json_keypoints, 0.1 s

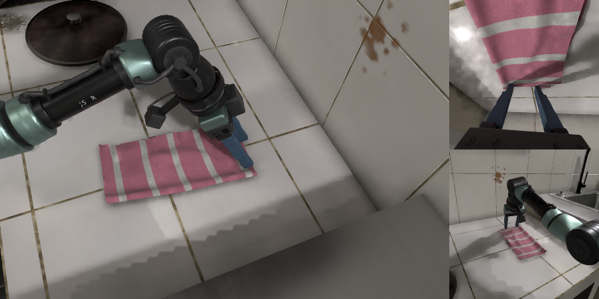R 704 -56 17, 45 -18 -88, 28 96 -6, 45. Camera 487 -367 559, 28 49 -83, 92 -39 9
{"arm": {"points": [650.5, -34.1, 122.6, 695.1, -86.9, 19.3, 712.8, -24.9, 15.5]}}

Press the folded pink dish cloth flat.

{"arm": {"points": [650.6, -37.9, 120.2, 694.5, -91.9, 16.4, 712.7, -24.6, 12.6]}}
